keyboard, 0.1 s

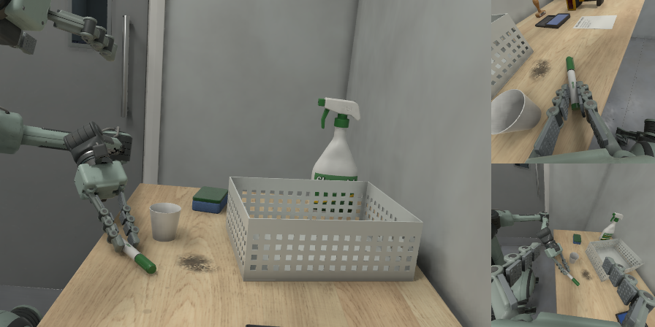R -238 41 728, 26 42 87, 96 -2 -28, 116. L -185 370 855, 49 57 -65, -80 0 -60, 15. Camera 393, 2 24 97, 100 -8 0

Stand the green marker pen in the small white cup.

L> r12 i1 e1 l1 x15
